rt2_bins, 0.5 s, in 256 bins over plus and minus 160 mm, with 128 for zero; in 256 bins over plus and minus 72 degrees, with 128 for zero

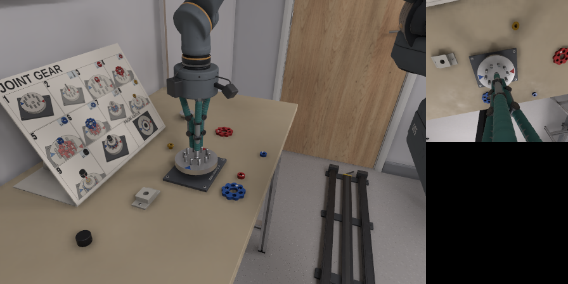R 570 -139 83, 0 0 -100, 55 -84 0, 6. Base. Camera 299 458 464, 31 -81 -50, -93 -37 2

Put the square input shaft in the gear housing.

0 128 128 124 128 128 128 207 128 128 128
